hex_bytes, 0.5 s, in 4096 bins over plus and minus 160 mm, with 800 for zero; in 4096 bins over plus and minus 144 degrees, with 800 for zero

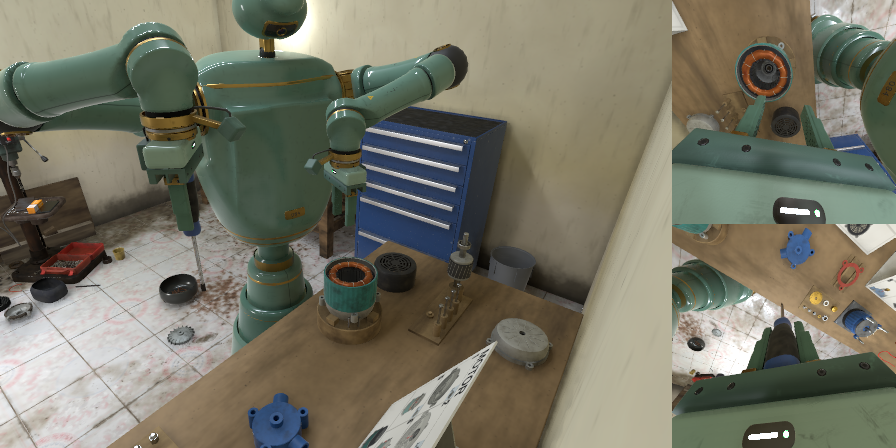R -214 264 517, 1 100 0, 10 0 -100, 29. L 22 397 794, 0 100 0, -45 0 89, 50. Base. Camera 676, 1 47 88, 100 -1 0

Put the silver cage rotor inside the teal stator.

803803803800800800D3F51E6F18277FF800858B94800800800
